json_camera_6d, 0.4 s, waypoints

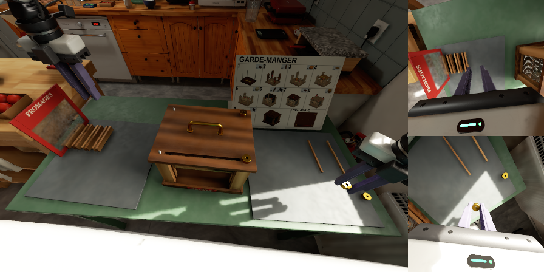R 400 137 425, 0 60 80, 67 60 -45, 22. L -365 -132 487, 0 60 80, 99 8 -7, 27. Base. Head 6 53. Camera 545, 0 -61 -80
{"right": {"position": [0.400, 0.137, 0.425], "rotation": [0.746, -0.535, 0.397, 0.666, 0.598, -0.447], "gripper": 0.022}, "left": {"position": [-0.365, -0.132, 0.487], "rotation": [0.108, -0.793, 0.599, 0.994, 0.084, -0.068], "gripper": 0.027}, "base": [0.000, 0.000, 0.000], "head": [0.100, 0.919]}

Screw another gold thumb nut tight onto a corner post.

{"right": {"position": [0.292, 0.074, 0.382], "rotation": [0.369, -0.743, 0.558, 0.929, 0.295, -0.222], "gripper": 0.016}, "left": {"position": [-0.365, -0.132, 0.488], "rotation": [0.108, -0.793, 0.599, 0.994, 0.084, -0.068], "gripper": 0.028}, "base": [0.000, 0.000, 0.000], "head": [0.099, 0.919]}
